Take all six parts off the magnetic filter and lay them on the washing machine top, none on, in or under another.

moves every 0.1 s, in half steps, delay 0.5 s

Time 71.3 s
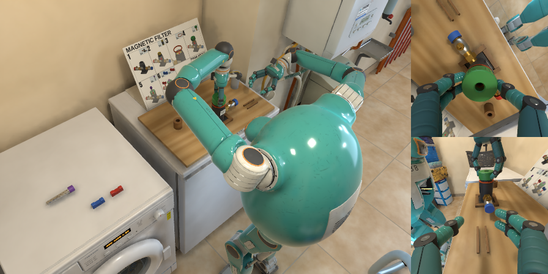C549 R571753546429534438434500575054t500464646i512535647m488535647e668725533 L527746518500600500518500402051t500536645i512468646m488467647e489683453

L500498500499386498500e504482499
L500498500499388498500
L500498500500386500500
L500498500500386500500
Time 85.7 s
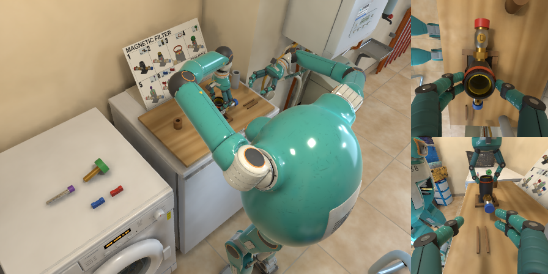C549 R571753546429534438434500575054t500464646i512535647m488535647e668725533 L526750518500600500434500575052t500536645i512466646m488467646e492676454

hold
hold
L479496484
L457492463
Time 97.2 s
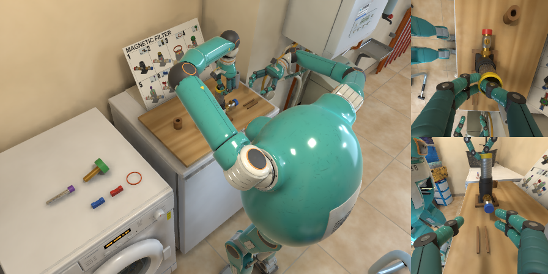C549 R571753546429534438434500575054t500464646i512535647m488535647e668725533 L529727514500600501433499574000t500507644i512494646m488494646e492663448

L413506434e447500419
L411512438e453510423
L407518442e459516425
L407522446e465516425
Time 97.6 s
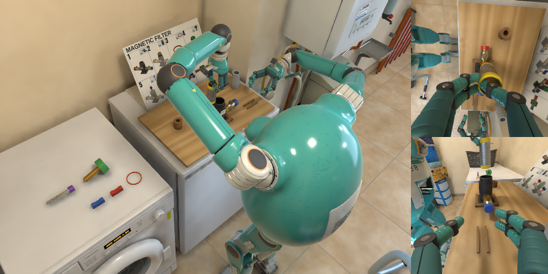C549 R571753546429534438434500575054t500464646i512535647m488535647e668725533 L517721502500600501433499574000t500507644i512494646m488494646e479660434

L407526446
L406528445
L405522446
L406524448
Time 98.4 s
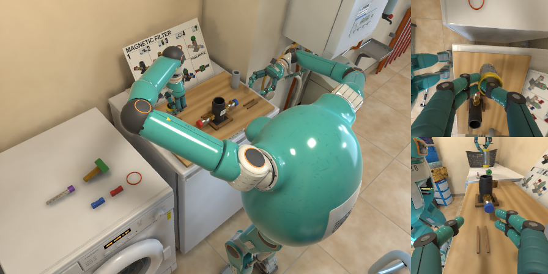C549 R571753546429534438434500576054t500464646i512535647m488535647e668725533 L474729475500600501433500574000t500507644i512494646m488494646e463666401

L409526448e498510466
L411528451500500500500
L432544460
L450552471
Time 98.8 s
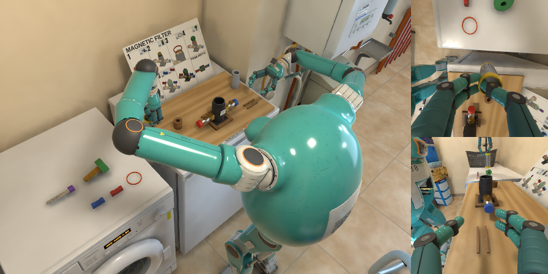C549 R571753546429534438434500575054t500464646i512535647m488535647e668725533 L457733465500600500433500574000t500507644i512494646m488494646e460671389

L473564483
L489566493
L497558500
L500546500
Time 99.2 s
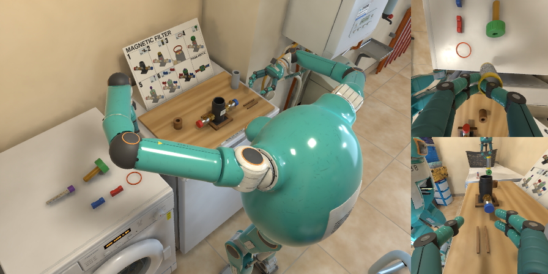C549 R571754546429534438434500575054t500464646i512535647m488535647e668725533 L438740455501600500433500574000t500507644i512494646m488494646e460674383

L501534502
L501524502
L500512500
L500504500
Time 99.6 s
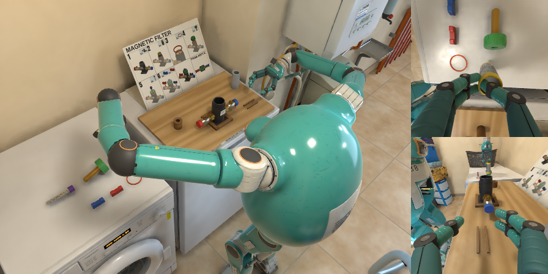C549 R571753546429534438434500575054t500464646i512535647m488535647e668725533 L432753451500600500433500574000t500507644i512494646m488494646e458680383

hold
hold
L500504500t500496499i500503499m500503499
Lt500501500i500501500m500501500
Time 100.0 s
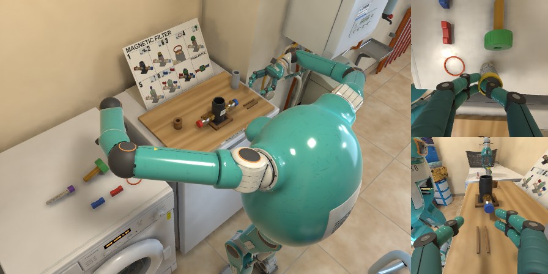C549 R571753546429534438434500575054t500464646i512535647m488535647e668725533 L432760452500600500433500574000t500507644i512494646m488494646e458682384

L499504498t500502500i500498500m500498500
Lt500503500i500497500m500497500
L500502500t500503500i500496500m500496500
Lt500506500i500493500m500493500
Lt500506501i500493501m500493501
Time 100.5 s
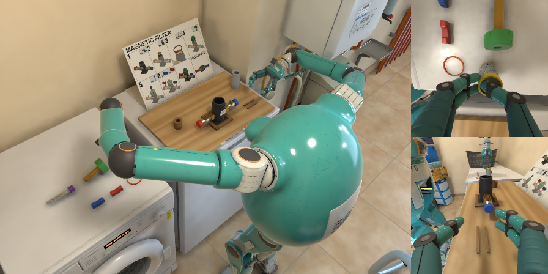C549 R571754546429534438434500575054t500464646i512535647m488535647e668725533 L432760452500600500433500574000t500508644i512494646m488494646e458682384

L500496500t500505501
L500474500
L499448498t500504500i500495500m500495500
L500422490t500512500i500487500m500487500
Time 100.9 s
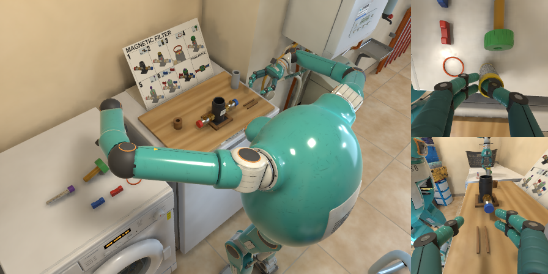C549 R571753546429534438434500575054t500464646i512535647m488535647e668725533 L432761452500600500433500574007t500513644i512489646m488489646e458682384

L500412474t500517500i500482500m500482500e513460471
L498416450
L497428430
L496442419m500497500
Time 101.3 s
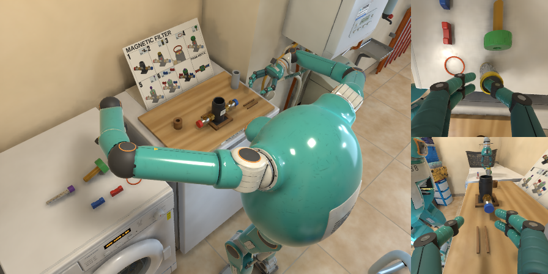C549 R571753546429534438434500575054t500464646i512535647m488535647e668725533 L432753451500600500433500574017t500518645i512484647m488483647e458680383

L497448420i500499500
L497460433
L498474453
L498486478
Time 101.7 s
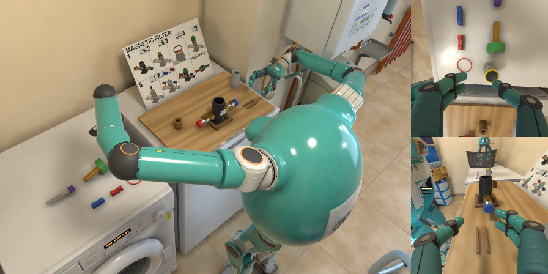C549 R571754546429534438434500575054t500464646i512535647m488535647e668725533 L432737442500600500433500574048t500533645i512468647m488468647e462673373

hold
hold
hold
hold
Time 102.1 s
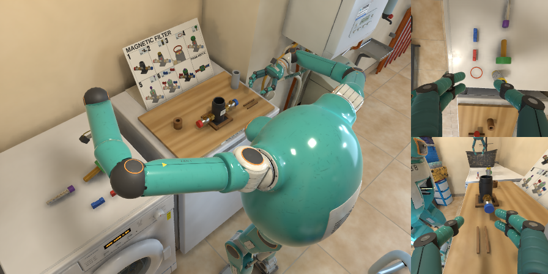C549 R571753546429534438434500575054t500464646i512535647m488535647e668725533 L431728427500600501433500574050t500534645i512467647m488467647e466670361

hold
hold
hold
hold
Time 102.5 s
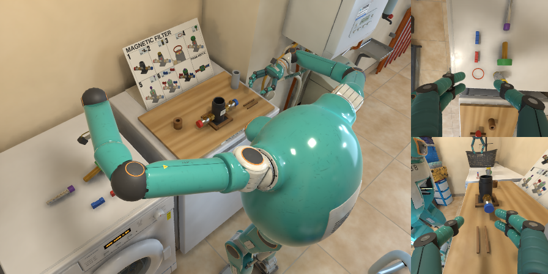C549 R571753546429534438434500575054t500464646i512535647m488535647e668725533 L431728427500600500433500574050t500534645i512467647m488467647e466670361

hold
hold
hold
hold
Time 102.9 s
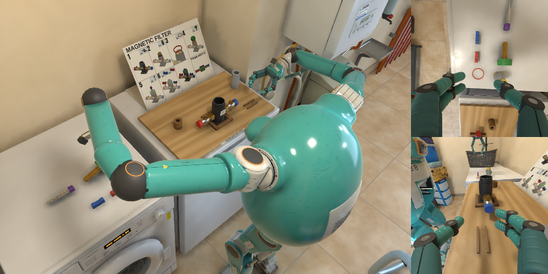C549 R571753546429534438434500575054t500464646i512535647m488535647e668725533 L431728427500600500433500574050t500534645i512467647m488467647e466670361

hold
hold
hold
hold
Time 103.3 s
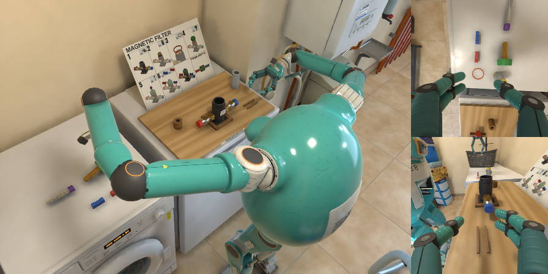C549 R571753546429534438434500575054t500464646i512535647m488535647e668725533 L431728427500600500433500574050t500534645i512467647m488467647e466670361

done
